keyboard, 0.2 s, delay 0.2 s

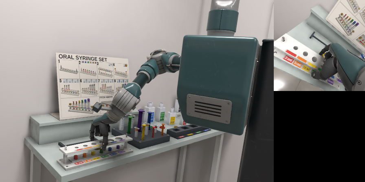R -121 351 863, -5 100 -3, -68 -1 74, 44, tips 14 6 124, 14 87 125, 6 43 67, -10 42 58, -22 41 52. Base. Camera 411, 1 15 99, 100 -10 0

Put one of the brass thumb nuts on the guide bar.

> r12 z2 middle 0 0 2 ring 0 1 2 little 0 0 1
